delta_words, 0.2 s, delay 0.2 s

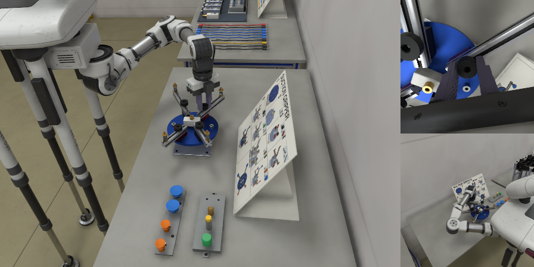R -22 688 999, 0 100 0, 84 0 55, 27. Base. Camera 820, -3 63 77, 100 5 0

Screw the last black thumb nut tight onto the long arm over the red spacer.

R right 0 cw 18 close 27 B500500500
